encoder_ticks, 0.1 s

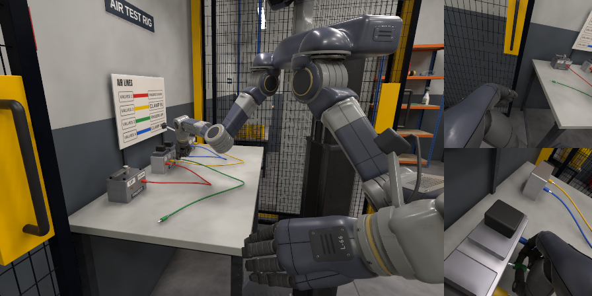R joints -17 46 78 81 122 68 -122, 458 -475 39, 27 12 -95, -31 -93 -20, 0, tips 13 36 106, 19 56 108, 7 46 62, -10 43 56, -22 42 51. L joints 106 46 -47 74 94 -115 -27, 255 471 191, -9 -71 -69, -99 13 0, 96, tips 15 12 123, 21 -106 124, 4 -106 125, -13 -107 122, -28 -104 102. Torso joints 621. Base. Camera 403 766 430, -15 -96 -26, -99 15 0
1855,2570,2934,2970,3434,2822,660,0,13,36,106,19,56,108,7,46,62,-10,43,56,-22,42,51,3256,2576,1510,2890,3113,735,1742,96,15,12,123,21,-106,124,4,-106,125,-13,-107,122,-28,-104,102,621,0,0,2048

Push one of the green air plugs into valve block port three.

1861,2577,2926,2957,3431,2819,664,0,22,59,91,23,33,91,7,45,62,-10,43,56,-21,42,51,3255,2576,1510,2890,3112,736,1744,96,15,12,123,21,-106,124,4,-106,125,-13,-107,122,-28,-104,102,621,0,0,2048
